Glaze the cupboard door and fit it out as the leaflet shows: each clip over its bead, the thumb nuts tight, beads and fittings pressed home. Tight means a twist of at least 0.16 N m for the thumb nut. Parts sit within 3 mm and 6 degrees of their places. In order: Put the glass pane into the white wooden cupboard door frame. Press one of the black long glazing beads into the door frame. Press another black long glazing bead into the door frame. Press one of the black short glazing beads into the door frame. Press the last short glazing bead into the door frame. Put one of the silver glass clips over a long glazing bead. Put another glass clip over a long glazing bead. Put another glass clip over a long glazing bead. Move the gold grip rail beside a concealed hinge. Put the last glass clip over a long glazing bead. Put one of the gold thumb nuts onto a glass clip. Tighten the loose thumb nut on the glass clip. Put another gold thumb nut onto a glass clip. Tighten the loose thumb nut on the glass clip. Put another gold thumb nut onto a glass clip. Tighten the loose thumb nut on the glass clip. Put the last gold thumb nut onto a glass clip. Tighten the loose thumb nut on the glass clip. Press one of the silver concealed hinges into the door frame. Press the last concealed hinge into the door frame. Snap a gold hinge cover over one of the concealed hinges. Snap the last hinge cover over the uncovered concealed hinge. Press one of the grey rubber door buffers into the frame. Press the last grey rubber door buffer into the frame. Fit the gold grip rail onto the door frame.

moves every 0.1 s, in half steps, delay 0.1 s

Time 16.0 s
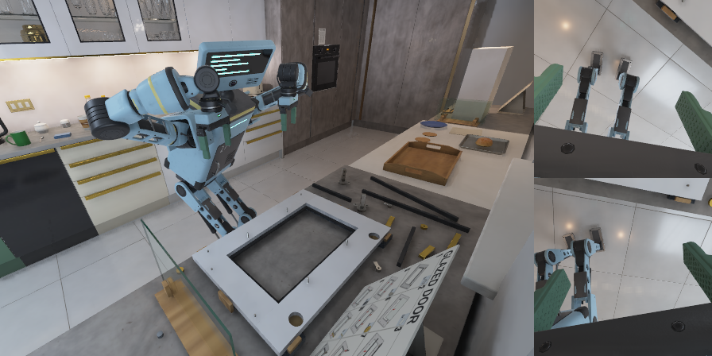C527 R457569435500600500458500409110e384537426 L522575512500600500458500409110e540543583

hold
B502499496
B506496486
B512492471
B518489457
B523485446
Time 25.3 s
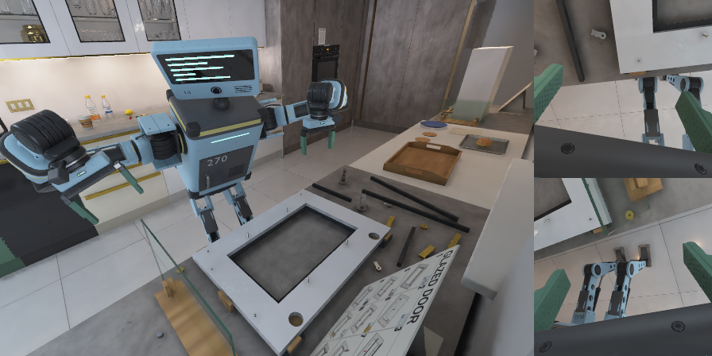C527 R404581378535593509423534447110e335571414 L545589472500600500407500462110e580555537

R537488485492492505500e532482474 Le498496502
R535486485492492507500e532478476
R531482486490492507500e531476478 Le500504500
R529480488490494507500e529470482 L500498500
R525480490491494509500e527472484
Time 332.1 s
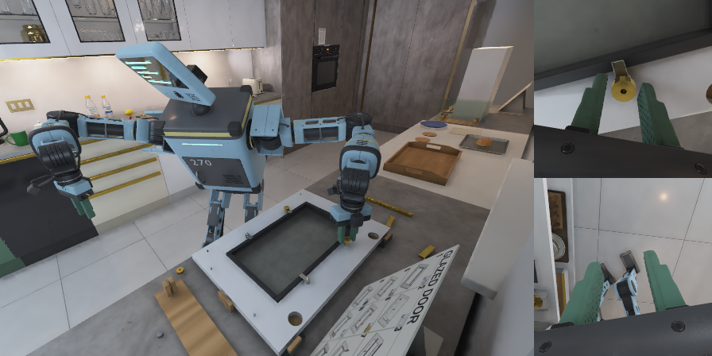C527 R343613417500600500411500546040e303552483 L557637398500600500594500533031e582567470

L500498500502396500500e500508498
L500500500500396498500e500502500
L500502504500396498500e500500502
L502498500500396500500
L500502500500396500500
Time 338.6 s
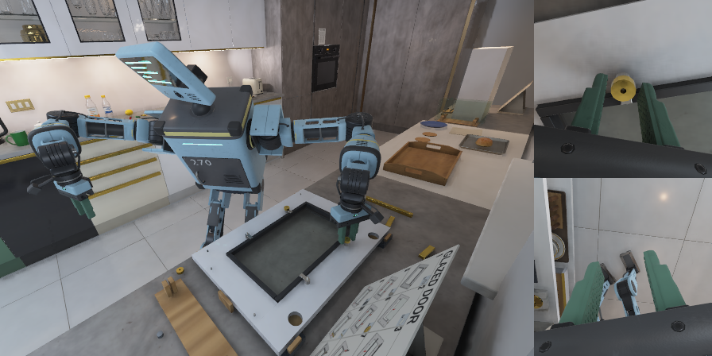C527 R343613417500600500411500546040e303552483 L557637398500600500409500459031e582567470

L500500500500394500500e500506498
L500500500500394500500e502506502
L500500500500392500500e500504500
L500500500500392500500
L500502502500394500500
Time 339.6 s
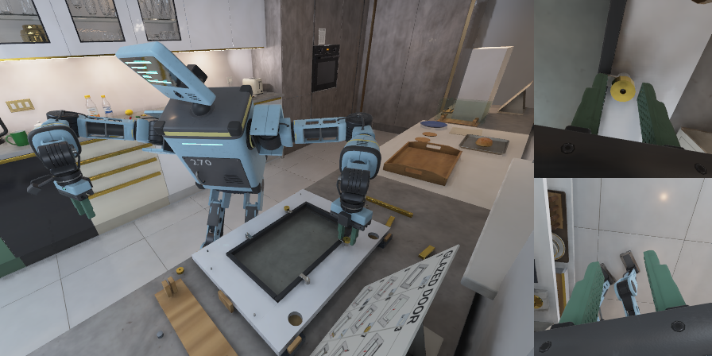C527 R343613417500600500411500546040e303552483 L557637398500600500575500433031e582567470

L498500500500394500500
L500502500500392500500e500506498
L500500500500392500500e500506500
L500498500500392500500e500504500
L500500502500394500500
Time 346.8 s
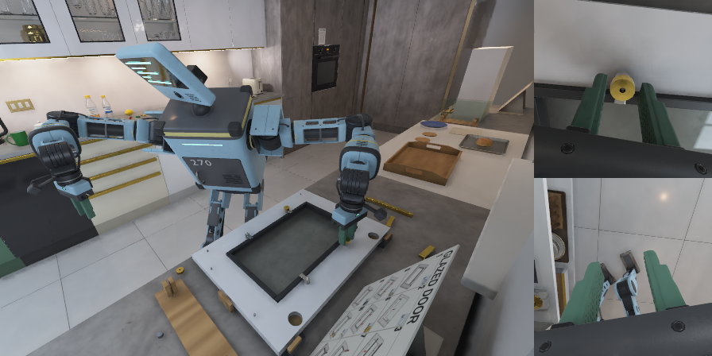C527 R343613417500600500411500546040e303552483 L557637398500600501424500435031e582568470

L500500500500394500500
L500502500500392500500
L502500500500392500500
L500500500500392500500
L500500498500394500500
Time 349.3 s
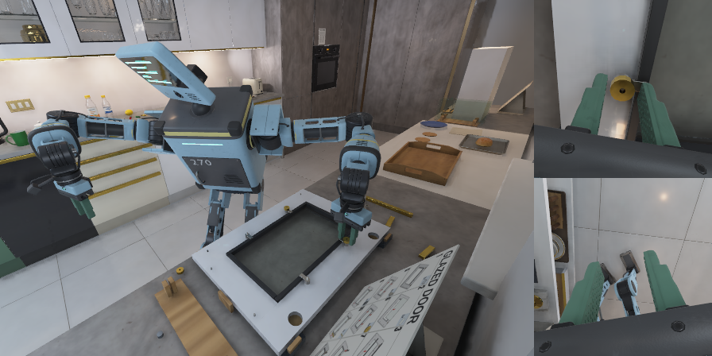C527 R343613417500600500411500546040e303552483 L557637398500600500438500578031e582567470

hold
L500502500502500500497
hold
L498500500500500500497
hold
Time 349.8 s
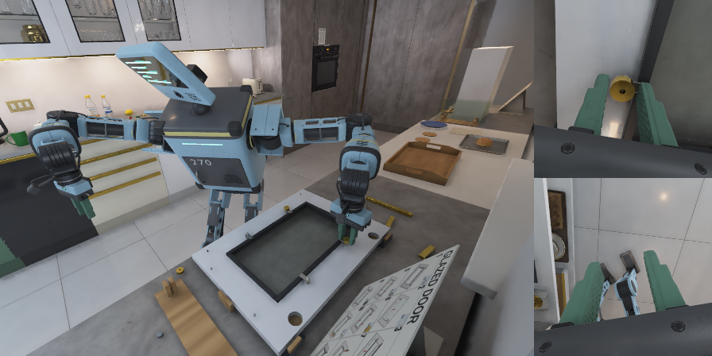C527 R343613417500600500411500546040e303552483 L557637398500600501436500577028e582567469

L500500500500500500497
hold
L500500502500500500497
hold
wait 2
L500500502500522500500
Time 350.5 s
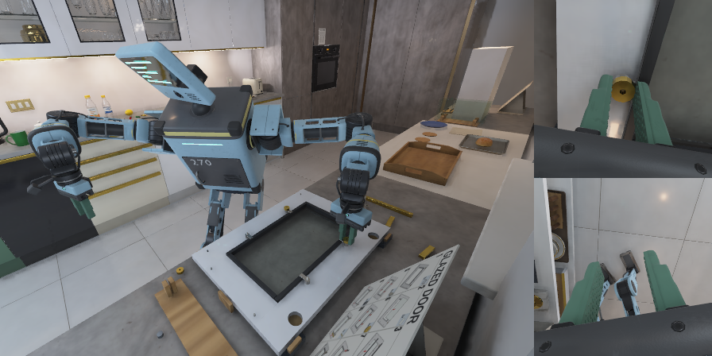C527 R343613417500600500411500546040e303552483 L557637398500600500436500577021e582567470

L500500502500548500500
L500500500500576500500
L500500500500596500500
L500500500500606500500e500506498
L500500500500608500500e500508498
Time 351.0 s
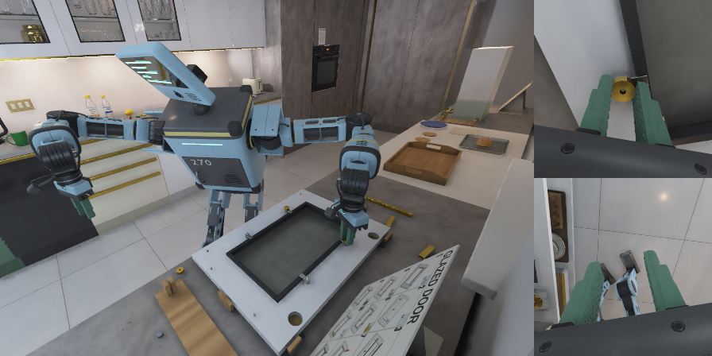C527 R343613417500600500411500546040e303552483 L557637398500600500482500598021e582567470

L500500500500608500500
L500500500500606500500
L500500500500608500500
L500500500500608500500
L500500498500608500500
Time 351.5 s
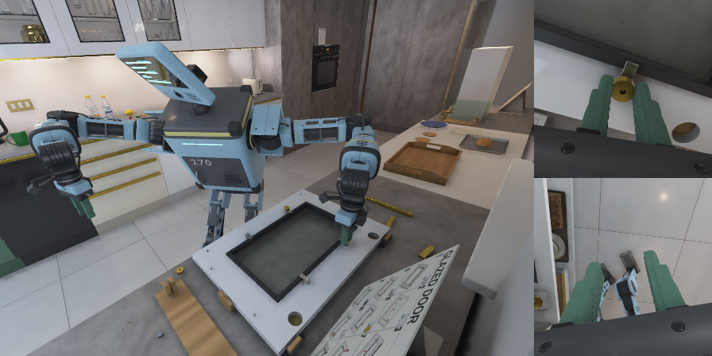C527 R343613417500600500411500546040e303552483 L557637398500600500573500568021e582567470

L500500500500606500500
L500500500500608500500
L500500500500608500500
L500500500500606500500e502506502
L500500500500608502500
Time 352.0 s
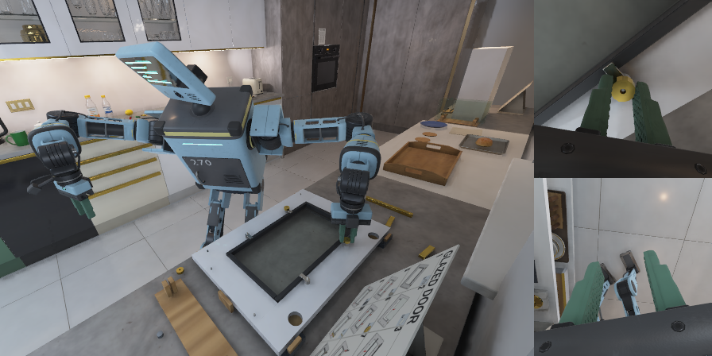C527 R343613417500600500411500546040e303552483 L557637398500600500597500476021e582567469

L498500500500608502500
L498500500500608500500
L498500500500606500500
L500500500500608500500
L500500500500608500500
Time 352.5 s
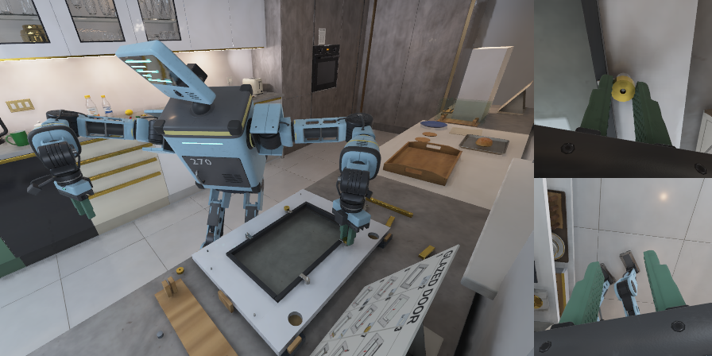C527 R343613417500600500411500546040e303552483 L557637398500600500532500405021e582567470

L500500500500608500500
L498500500500608502500
L498500502500608502500e500506502
L498500502500606500500
L500500502500606500500
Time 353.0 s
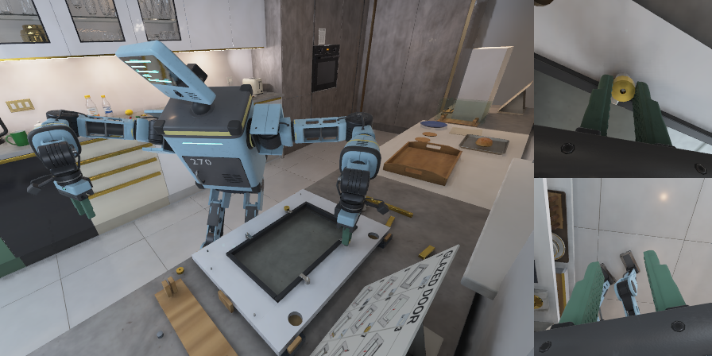C527 R343613417500600500411500546040e303552483 L557637398500600500438500422021e582567470

L498500500500596500500
L498500500500582500500
L498500500502562500500
L498500500502542500500
L498500500500520500500
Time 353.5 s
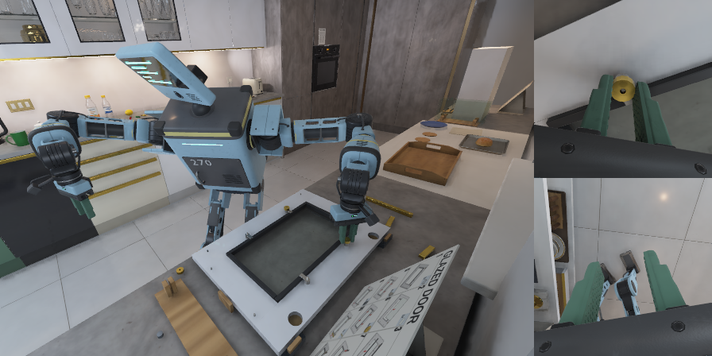C527 R343613417500600500411500546040e303552483 L557637398500600500400500491021e582567470

L498500500500506500510
hold
hold
hold
hold
hold
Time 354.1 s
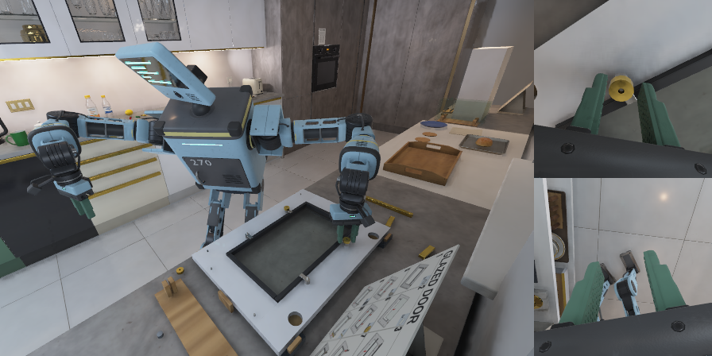C527 R343613417500600500411500546040e303552483 L556637398500600500400500501031e582568469

L502500502500478500500
L502500502500452500500
L502498500500424500500
L500498498500404500500
L500500500500394500500
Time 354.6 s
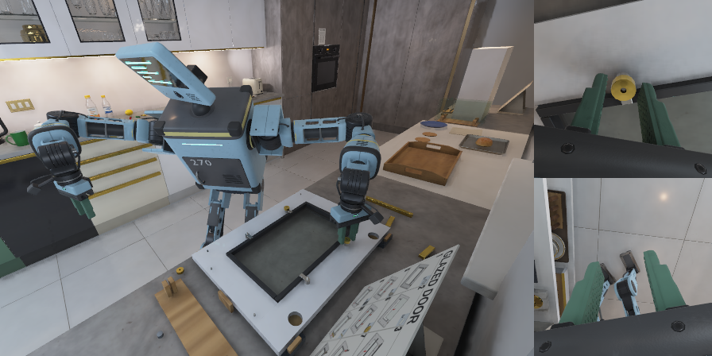C527 R343613417500600500411500546040e303552483 L557637398500600500409500460031e582567470

L500502500500394500500
L502500500500392500500e502504502
L500500500500392500500e502506504
L500500498498392500500
L500504500500394500500
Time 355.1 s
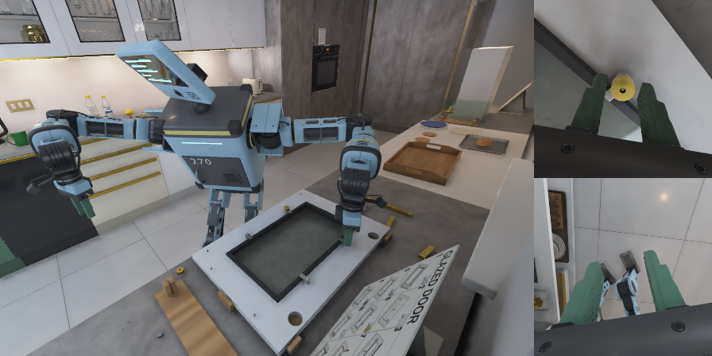C527 R343613417500600500411500546040e303551483 L557637398500600500484500401031e582567470

L500500500500394500500
L500500500500394500500
L500500500500392500500
L500500500500392500500
L500500500500392500500
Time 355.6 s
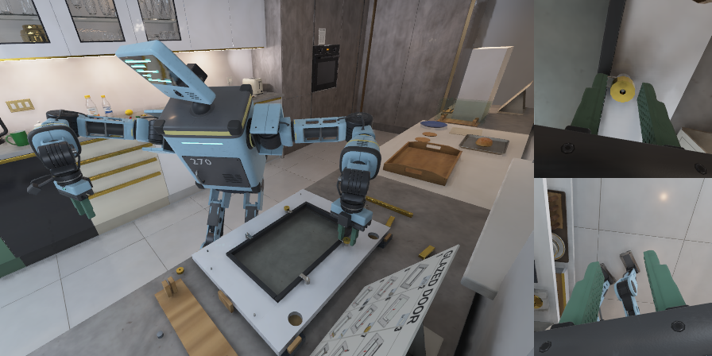C527 R343613417500600500411500546040e303552483 L557638398500600500574500433031e582567470

L500500500500392500500
L500500502502392500500e500506500
L500498502502394500500e500508500
L500498500500394500500
L500498500500392498500
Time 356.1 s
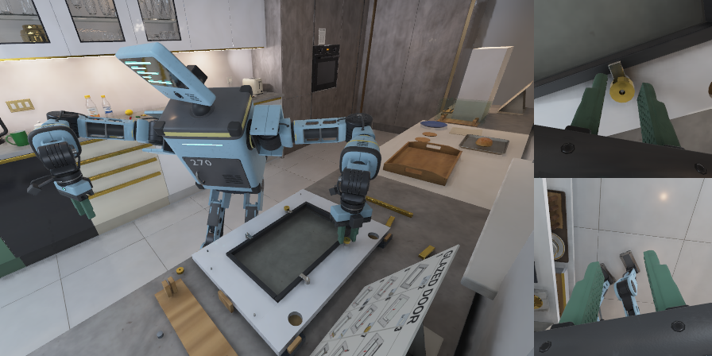C527 R343613417500600500411500546040e303552483 L557637399500600500596500526031e582568470

L500502500500392498500
L498502500500394500500
L500500500500394500500
L500500500500394500500
L500500500500392500500
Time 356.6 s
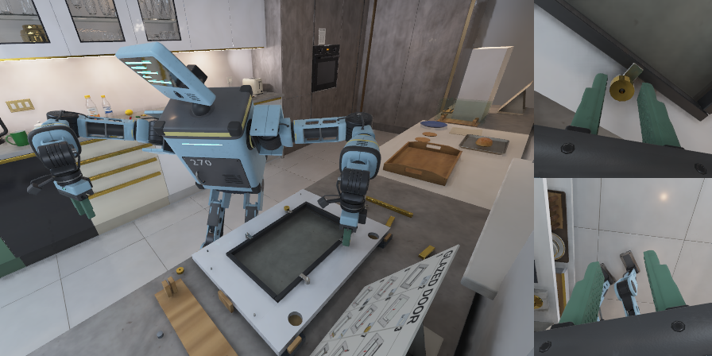C527 R343613417500600500411500546040e303552483 L557637399500600500530500595031e582567470

L500500500500394500500
L500500498500404500500e502506500
L500500500500418500500e500508500
L500500498500438500500
L500504502502458500500
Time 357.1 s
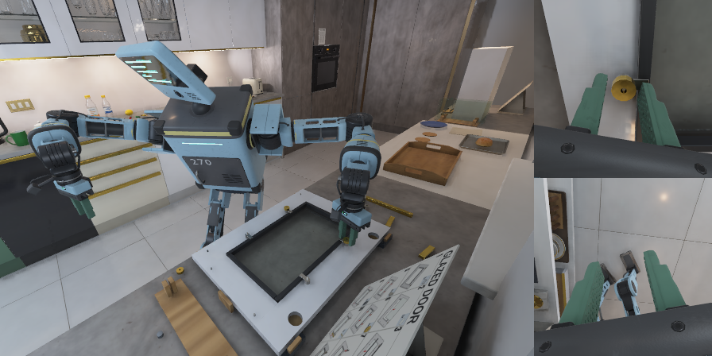C527 R343614417500600500411500546040e303552483 L557638398500600500447500585031e582567470

L500498500500480500500
L500500502500494500500
hold
L500500500500500500497
hold
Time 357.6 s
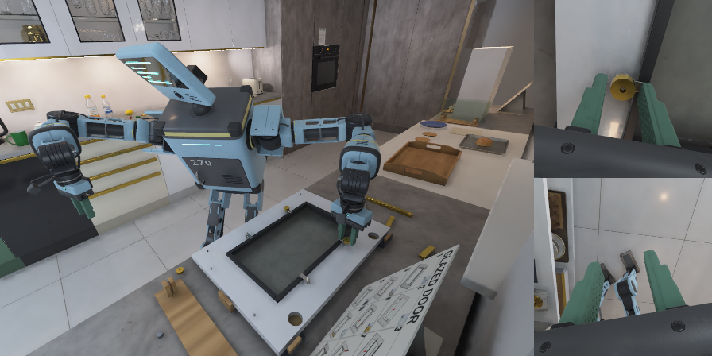C527 R343613417500600500411500546040e303552483 L557637399500600500436500577030e582567470

L500500500500500500497
hold
L500500500500500500497
hold
L498500500500500500497
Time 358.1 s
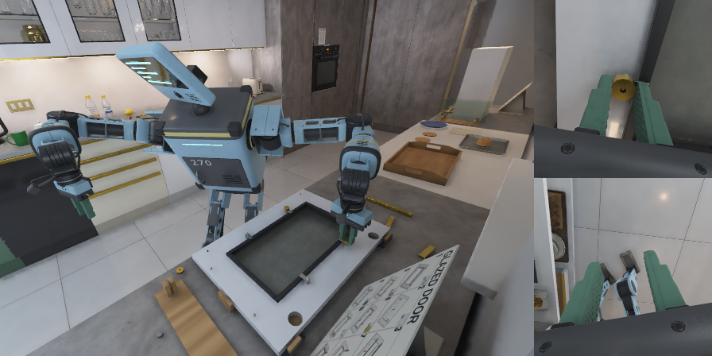C527 R343613417500600500411500546040e303552483 L557637399500600500436500577022e582567470

hold
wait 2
L500500500500524500500
L500500500500550500500
L498500500500576500500
L498500500500594500500
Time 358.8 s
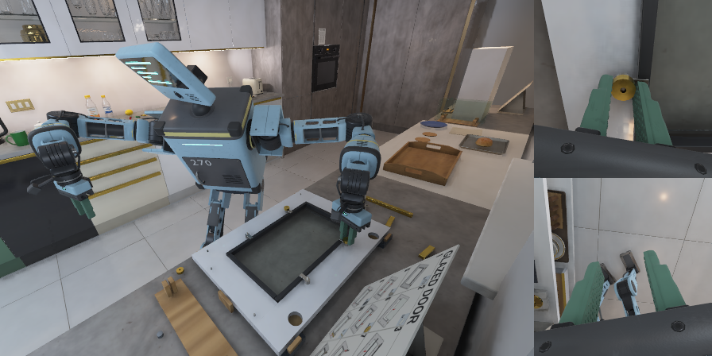C527 R343613417500600500411500546040e303552483 L557637398500600500457500590021e582567470

L498500500500604502500
L500500500500608502500
L500500500500608500500
L500500500500608500500
L500500500500608500500e502506500
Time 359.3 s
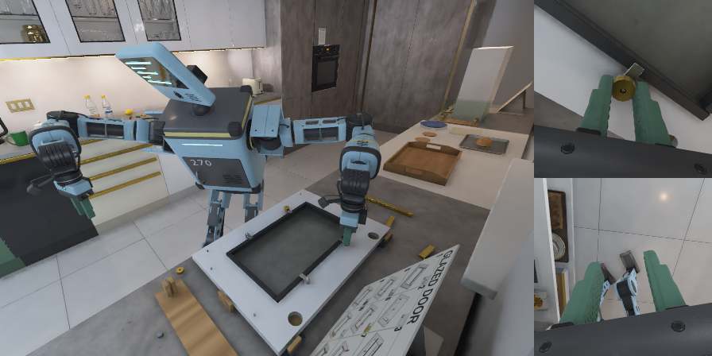C527 R343613417500600500411500546040e303552483 L557638398500600500550500587021e582567470

L500500502500608500500e502506504
L500500502500608500500
L500498502500608500500
L500498502500606500500
L502498502500606500500
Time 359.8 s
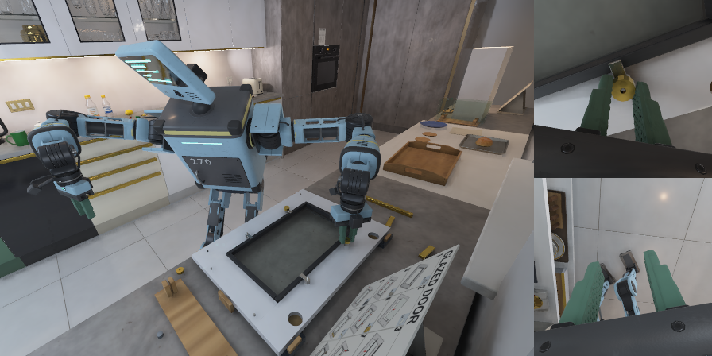C527 R343613417500600500411500546040e303552483 L557638398500600500600500505021e582567470

L502498502500606500500
L502498502500608500500
L502498502500608500500
L502498502500606500500
L502498502500606500500
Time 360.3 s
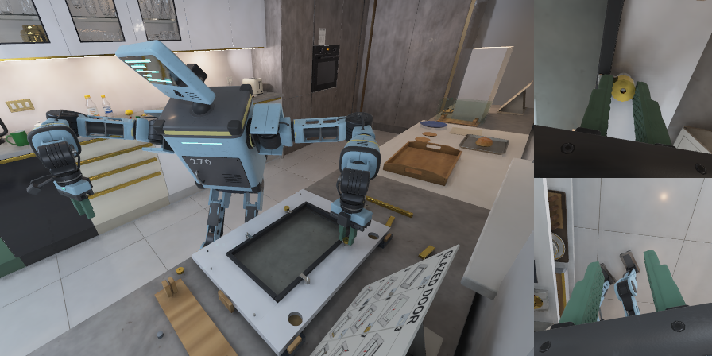C527 R343613417500600500411500546040e303552483 L557638398500600500558500418021e582567470

L502498502500606500500e500506502
L502498502500608500500
L502498502500608500500
L502498500500606500500
L502498500500608500500
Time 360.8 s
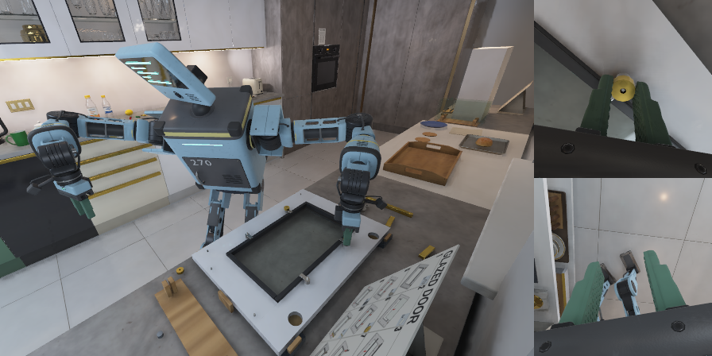C527 R343613417500600500411500546040e303552483 L557638398499600500463500407021e582567470

L502498500500606500500
L502498500500606500500
L502498500500596500500
L500498500498582500500
L500498500498562500500
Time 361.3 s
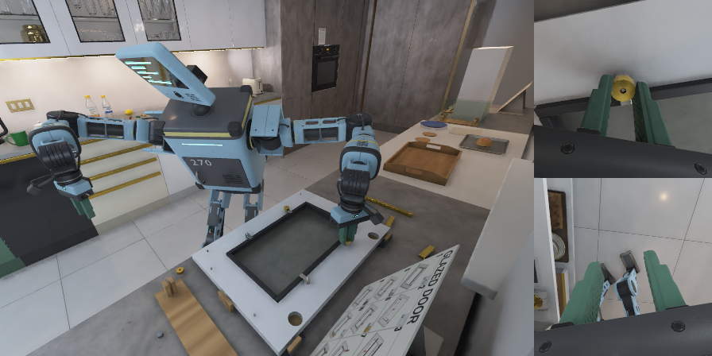C527 R343613417500600500411500546040e303552483 L557638398500600501403500475021e582567469

L500500500500542500500
L500500500500520500500
L500500500500506500510
hold
hold
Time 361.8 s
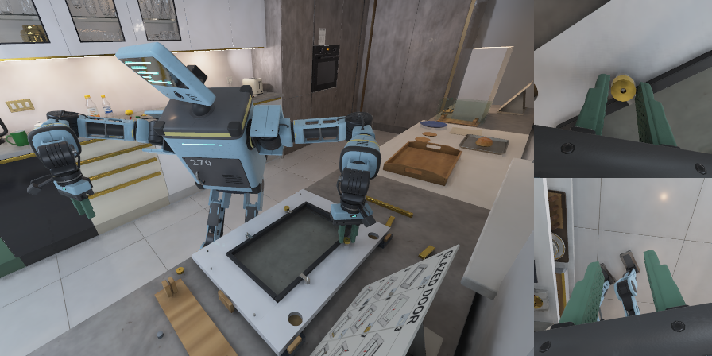C527 R343613417500600500411500546040e303552483 L557638398500600500400500501031e582567470

L500500500
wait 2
L500500500500478500500e502508502
L500500500500452498500
L500500500500424500500
L500502502502404500500
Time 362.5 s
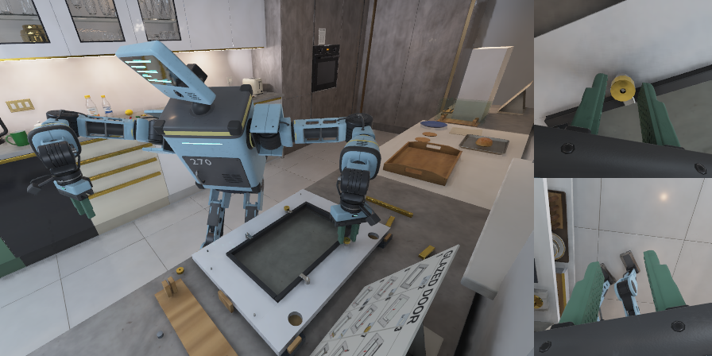C527 R343613417500600500411500546040e303552483 L557638398500600500403500477031e582568470

L500498500500396500500
L500500500500392500500
L500500500500392500500
L500500500500394500500
L498500500500394500500
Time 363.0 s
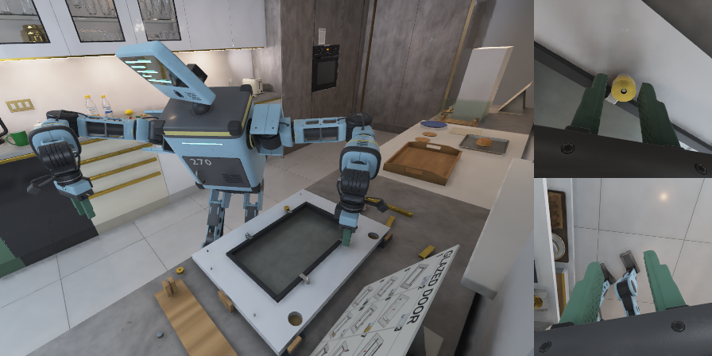C527 R343613417500600500411500546040e303552483 L557637398500600500465500406031e582567470

L500500500500392500500
L500500500500392500500e500506500
L500500500500392500500
L500500500500394500500
L502498500500394500500
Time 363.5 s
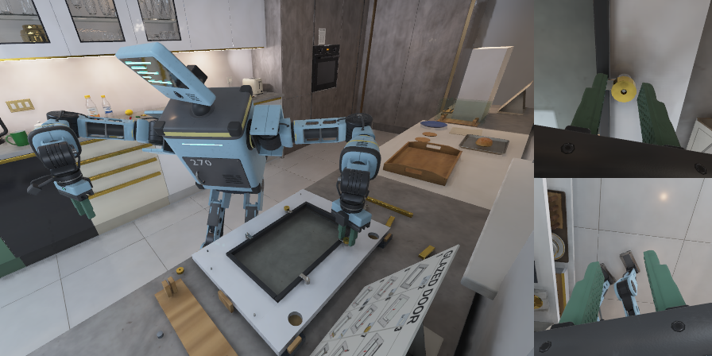C527 R343613417500600500411500546040e303552483 L557638399500600500560500420031e582568470

L500500500500392500500
L500500500500392500500
L498500498500392500500
L500500500500392500500
L500500500502392500500e502506500
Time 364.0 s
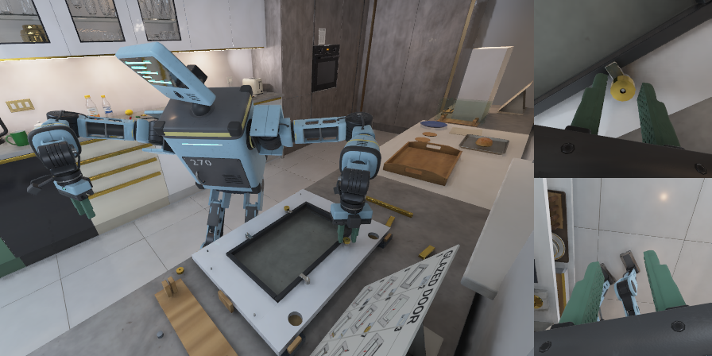C527 R343613417500600500411500546040e303552483 L557637398500600500600500507031e582567470

L500500500500392500500e500508500
L500500498500392498500
L500502502502394500500
L500498500500394500500
L502502502500392500500
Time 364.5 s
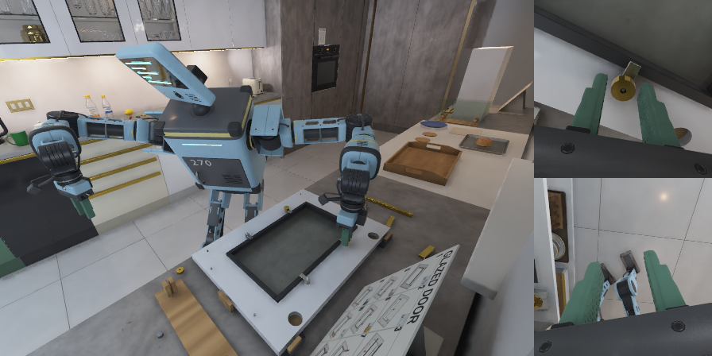C527 R343613417500600500411500546040e303552483 L557637398500600500548500588031e582568470

L500500500500394500500
L500498498500394500500
L500500500500402500500
L500500500500418500500
L500500500500440500500
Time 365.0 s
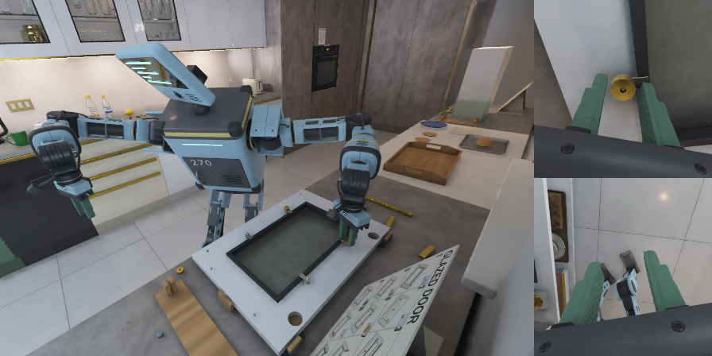C527 R343613417500600500411500546040e303552483 L557638398500600500457500590031e582567470

L500500500500460500500
L500500500500480500500
hold
hold
L500502502500500500497
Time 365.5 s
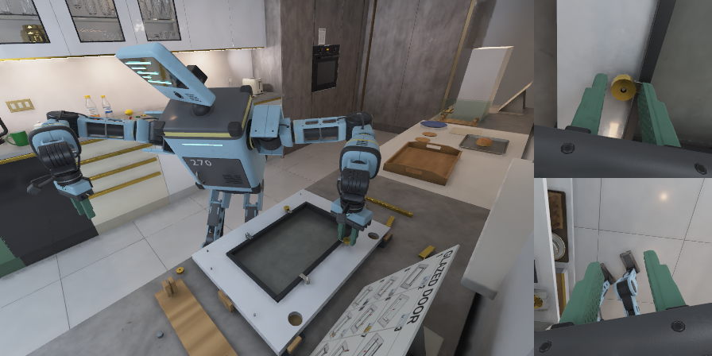C527 R343613417500600500411500546040e303552483 L557637398500600500435500576031e582566470

hold
L500500500502500500497
hold
L500500500500500500497
L500500500
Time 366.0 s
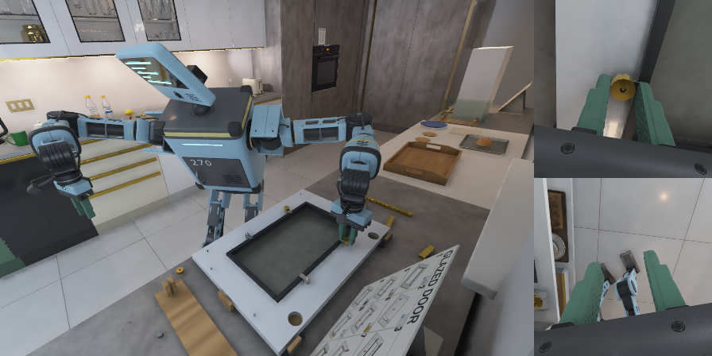C527 R343613417500600500411500546040e303552483 L557638398500600501435499576022e582567470

L500500500500500500497
hold
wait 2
L500500500500522500500
L500500500500548500500e502508502
L500500500500576500500
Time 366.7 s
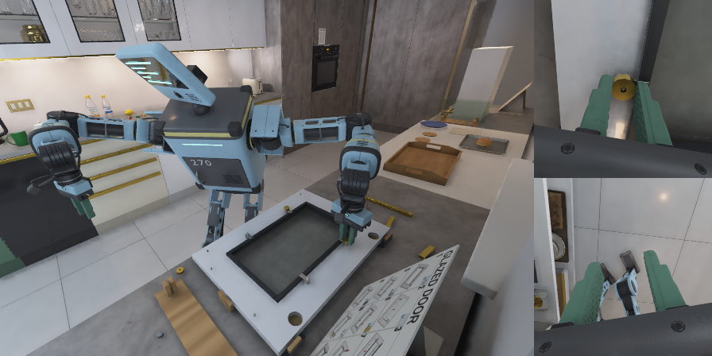C527 R343613417500600500411500546040e303552483 L557638398500600500444500583021e582567470

L498500500500596500500
L498500500500606500500
L498500500500604500500
L500500500500580500500
L502500500500552500507
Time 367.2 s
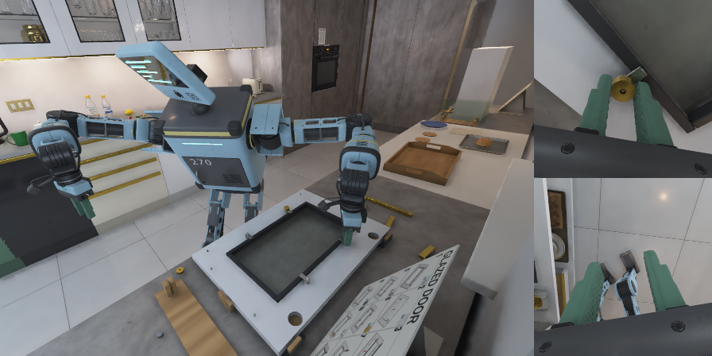C527 R343613417500600500411500546040e303552483 L557638398500600500527500596023e582567470

L502500500500538500500
L500500500500536500500
L500500500500536500500
L500500502500540500507
L500500502500564500500
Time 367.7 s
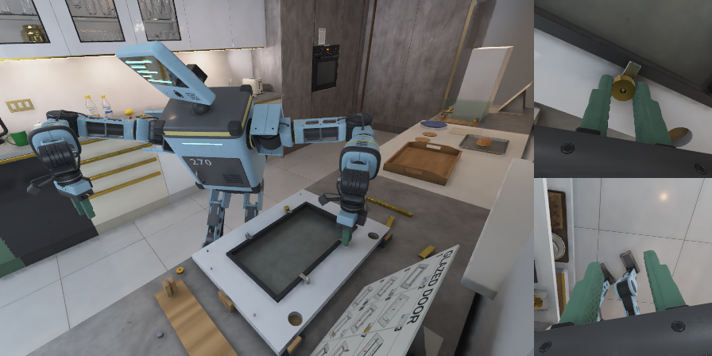C527 R343613417500600500411500546040e303552483 L557638398500600500560500580021e582567470

L500500502500586500500
L500500502500574500500
L500500500500472500507
hold
hold
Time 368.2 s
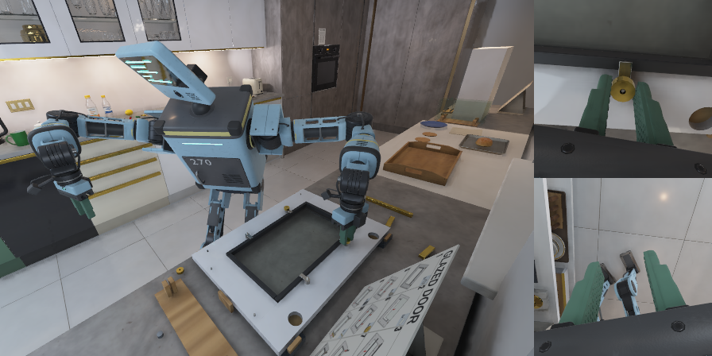C527 R343613417500600500411500546040e303552483 L557638398500600500578500563022e582566470

hold
hold
L500500500500500500492
L500500500500502500500
L500500500500508500500
L502500500500516500500
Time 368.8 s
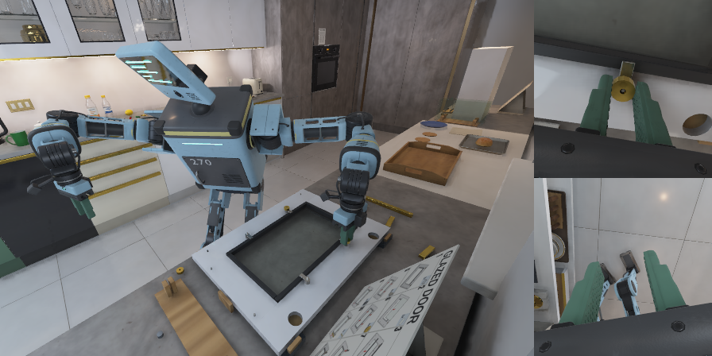C527 R343613417500600500411500546040e303552483 L557638398500600500577500563021e582566470

L502500500500520500500
L502500500500518500500
L502500500500514500500
L502500500500510500500
L500500500500498500500
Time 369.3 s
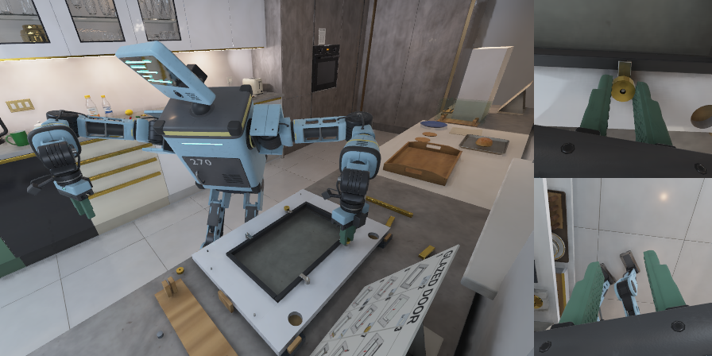C527 R343613417500600500411500546040e303552483 L557638398500600500585500552021e582566470

L500500500500494500500
hold
hold
hold
L500500500500500500515
hold
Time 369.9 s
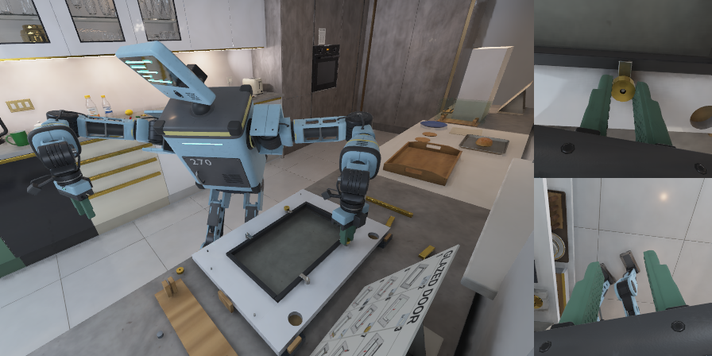C527 R343613417500600500411500546040e303552483 L557638398500600500584500554021e582566470

hold
hold
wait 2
L502478498500496500500
L504460496500492502500
L509460489498482506500
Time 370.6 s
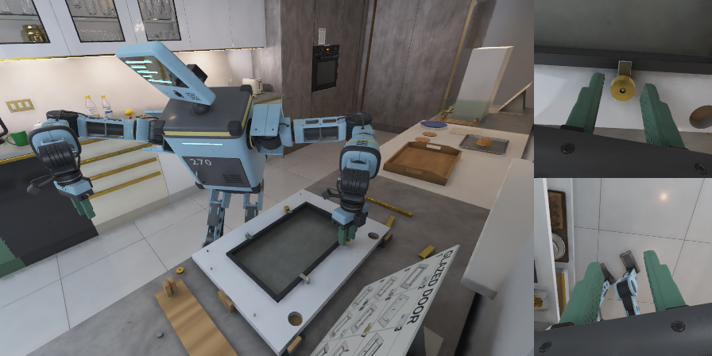C527 R343613417500600500411500546040e303552483 L557636398500600500584500555036e582566470

L515474483499472508500
L517486479497468508500
L515494479497466510500
L517496479497466510500
L517498479499466510500
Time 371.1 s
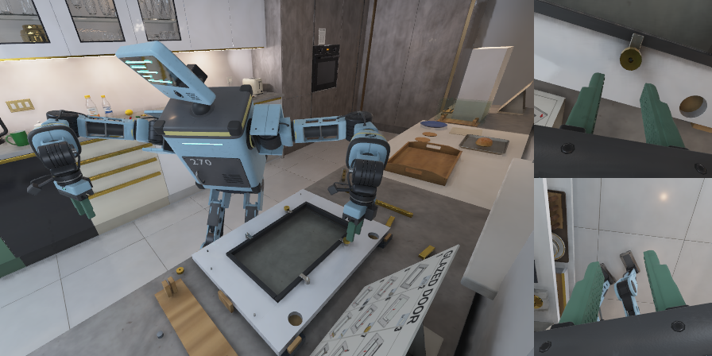C527 R343613417500600500411500546040e303552483 L560629394493600497567507574036e582566470

L517498481499466508500
L517496481497466508500
L519494481497466510500
L519496479497466510500
L519496479497466508500
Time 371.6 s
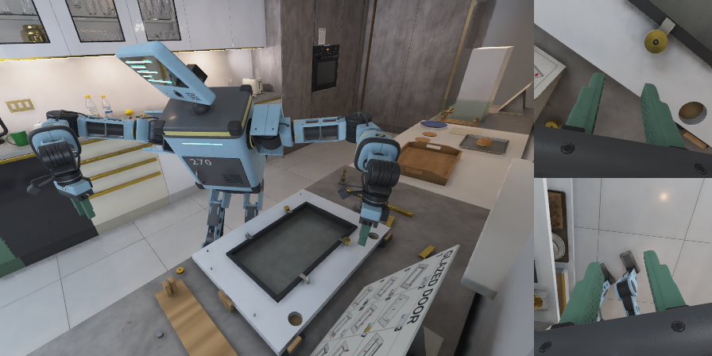C527 R343613417500600500411500546040e303552483 L565628389486599491540514591036e582566470

L519496479499466508500
L519496479499466510500
L519496479497468510500
L519496479497466508500
L519496479497466508500
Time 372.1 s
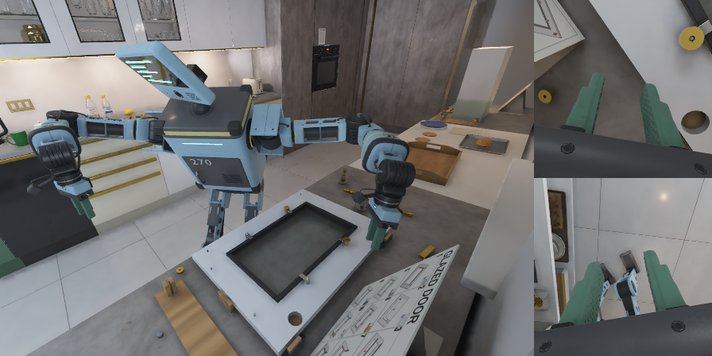C527 R343613417500600500411500546040e303552483 L570627383481597484508518598036e582567468

L518496477497466510500
L519498479499466510500
L518500477499468510500
L520502473499468510500
L520506471499466512500
